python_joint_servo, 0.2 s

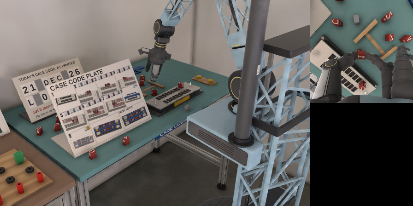R joints 8 23 6 120 15 30 24, 643 13 93, 14 16 -98, 77 -63 1, 18, tips 0 -22 175, 30 108 170, 0 20 177, -30 97 175. Torso joints 447. Base. Camera -608 1047 830, 67 -56 -48, -64 -77 0
arm.servo_j([0.143, 0.409, 0.100, 2.097, 0.256, 0.523, 0.417])
arm.gripper.move(0.018)
arm.move_thumb(0.000, -0.022, 0.175)
arm.move_index(0.030, 0.108, 0.170)
arm.move_middle(0.000, 0.020, 0.177)
arm.move_ring(-0.030, 0.097, 0.175)
torso.move(0.447)
base.move(0.000, 0.000, 0.000)

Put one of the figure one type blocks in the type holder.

arm.servo_j([0.279, 0.389, 0.174, 2.116, 0.236, 0.589, 0.135])
arm.gripper.move(0.003)
arm.move_thumb(0.000, -0.009, 0.170)
arm.move_middle(0.000, 0.000, 0.170)
arm.move_ring(-0.030, 0.095, 0.176)
